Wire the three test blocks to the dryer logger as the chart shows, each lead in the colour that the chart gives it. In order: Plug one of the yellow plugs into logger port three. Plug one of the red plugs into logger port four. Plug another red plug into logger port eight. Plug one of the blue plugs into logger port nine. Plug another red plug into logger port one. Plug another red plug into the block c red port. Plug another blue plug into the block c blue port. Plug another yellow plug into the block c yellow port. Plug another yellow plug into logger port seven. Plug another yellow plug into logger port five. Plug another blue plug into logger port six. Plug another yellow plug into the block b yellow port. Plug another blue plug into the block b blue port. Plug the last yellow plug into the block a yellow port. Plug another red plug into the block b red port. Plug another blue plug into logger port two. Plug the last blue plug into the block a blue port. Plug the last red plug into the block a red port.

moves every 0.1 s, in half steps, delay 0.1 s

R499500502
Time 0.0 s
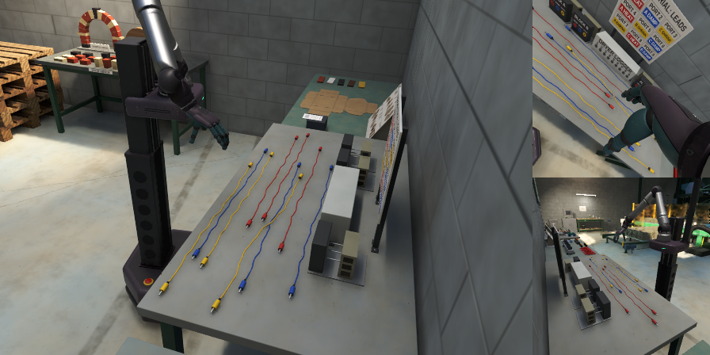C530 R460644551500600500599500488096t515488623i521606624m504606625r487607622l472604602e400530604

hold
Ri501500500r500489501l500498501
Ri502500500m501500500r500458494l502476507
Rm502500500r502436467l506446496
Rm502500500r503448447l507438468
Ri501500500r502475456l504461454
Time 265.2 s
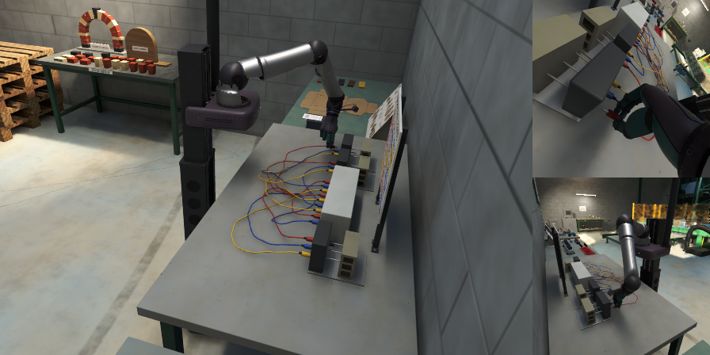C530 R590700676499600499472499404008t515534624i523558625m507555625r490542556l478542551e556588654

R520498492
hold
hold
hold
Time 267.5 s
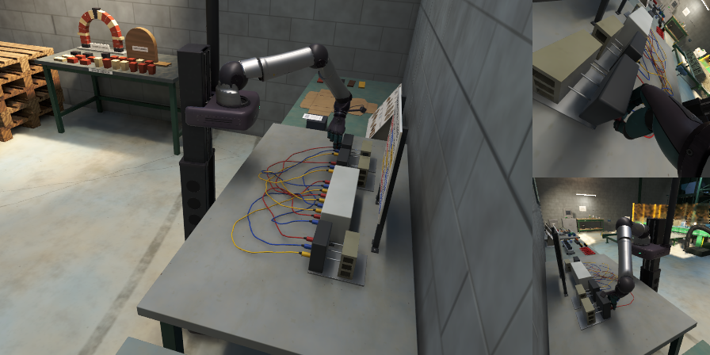C530 R597700674500600500472500404012t512532624i524560626m505556626r490543556l478542551e556591654

R472472507t502492500m501512499r500498504l501497503
R452448511t502497500i499504500m502507499r500499503l500499504
R435426516t502501500r500499507l500499503
R417404520m501499500r500499505l500499506
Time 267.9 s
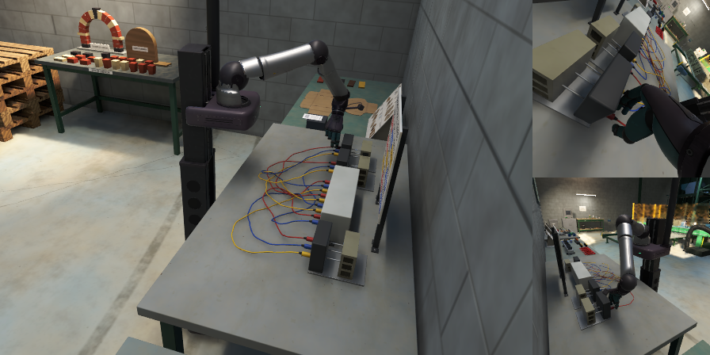C530 R592695676500600500472500404028t514525624i524567625m506567625r490541560l478540554e554582653

R405390524r500499505
R398384526e449394495
R398384526r500500502
R404390526
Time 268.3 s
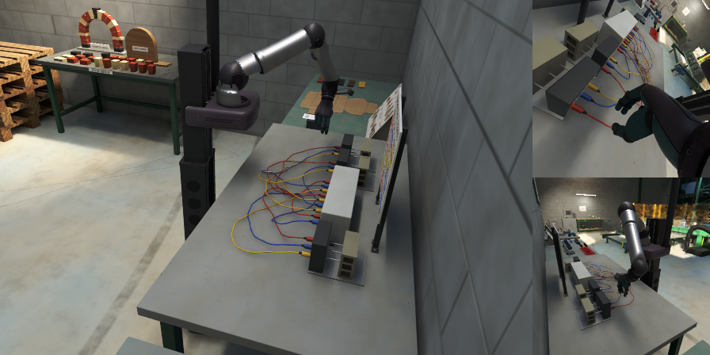C530 R576677680501600500472500404025t514527624i523567626m506567625r490540565l478539559e546564651

R414402523
R433424517
R450446510
R471468505
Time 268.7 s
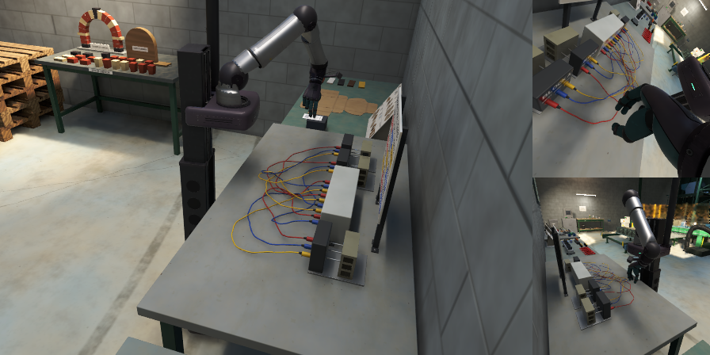C530 R563661684501600500472500404025t514527624i523567626m506567625r490540566l478539559e538553650

hold
hold
hold
hold
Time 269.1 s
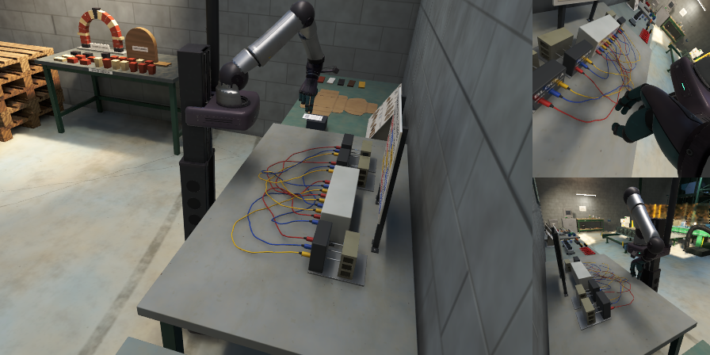C530 R561658685500600500472500404025t514527624i523567626m506567625r490540566l478539559e538552650

hold
hold
hold
hold
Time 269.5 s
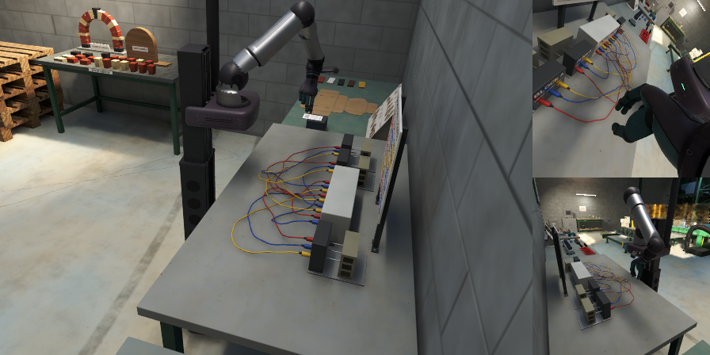C530 R561659685500600500472500404025t514527624i523567626m506567625r490540566l478539559e538552650

hold
hold
hold
hold
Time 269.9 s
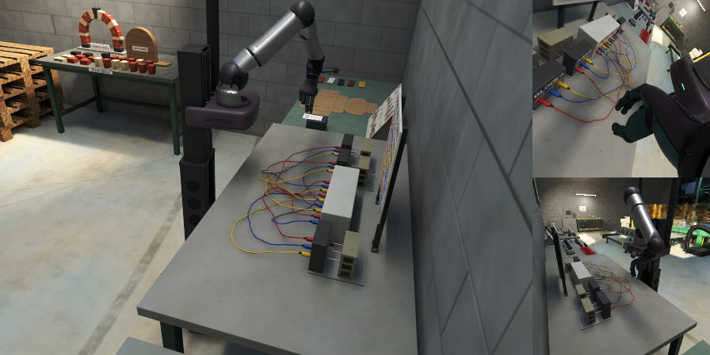C530 R561659685500600500472500404025t514527624i523567626m506567625r490540566l478539559e538552650

done
